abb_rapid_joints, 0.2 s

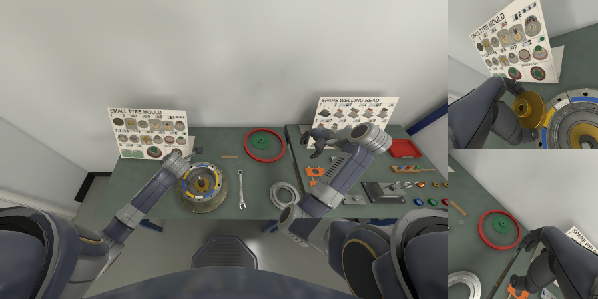R joints 10 24 26 104 16 -98 -40, 471 -343 299, 0 0 -100, 99 17 0, 54, tips 15 12 124, 24 81 126, 6 81 126, -10 40 66, -21 39 60. L joints 67 24 -99 100 -11 -85 73, 450 218 168, -1 0 -100, -79 -62 0, 72, tips 15 -6 124, 24 -93 125, 7 -92 126, -10 -43 56, -22 -41 51. Torso joints 831. Base. Head 0 56. Camera 106 1 831, 56 0 -83, 0 -100 0
T_ROB_R: MoveAbsJ [9.7,23.5,26.2,104.2,15.8,-98.2,-40.2], vmax, fine, tool0;
T_ROB_R: g_MoveTo 54.1;
T_ROB_R: Set_thumb [15.0,12.2,124.2];
T_ROB_R: Set_index [23.7,81.3,125.5];
T_ROB_R: Set_middle [6.2,81.3,125.6];
T_ROB_R: Set_ring [-10.2,39.9,66.1];
T_ROB_R: Set_little [-21.1,38.8,59.7];
T_ROB_L: MoveAbsJ [67.3,24.2,-98.8,100.1,-11.4,-84.8,72.8], vmax, fine, tool0;
T_ROB_L: g_MoveTo 71.8;
T_ROB_L: Set_thumb [15.5,-5.9,124.3];
T_ROB_L: Set_index [24.0,-93.0,125.4];
T_ROB_L: Set_middle [6.8,-92.4,125.5];
T_ROB_L: Set_ring [-9.9,-42.8,56.1];
T_ROB_L: Set_little [-22.0,-41.5,50.8];
Set_torso [831.2];
Set_base [0.0,0.0,0.0];
Set_head [0.1,55.7];

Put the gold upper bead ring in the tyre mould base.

T_ROB_R: MoveAbsJ [9.7,23.4,26.3,104.3,15.9,-98.2,-40.3], vmax, fine, tool0;
T_ROB_R: g_MoveTo 54.5;
T_ROB_R: Set_thumb [14.6,11.3,124.6];
T_ROB_R: Set_index [23.7,81.5,125.5];
T_ROB_R: Set_middle [6.2,81.6,125.6];
T_ROB_R: Set_ring [-10.3,40.0,65.5];
T_ROB_R: Set_little [-20.7,38.8,59.8];
T_ROB_L: MoveAbsJ [65.5,24.3,-104.5,103.3,-11.2,-83.7,70.1], vmax, fine, tool0;
T_ROB_L: g_MoveTo 57.0;
T_ROB_L: Set_thumb [17.6,-40.1,119.1];
T_ROB_L: Set_index [22.4,-76.0,125.4];
T_ROB_L: Set_middle [6.8,-74.9,123.5];
T_ROB_L: Set_ring [-10.0,-43.0,56.0];
T_ROB_L: Set_little [-21.7,-41.5,50.7];
Set_base [-0.1,0.1,0.0];
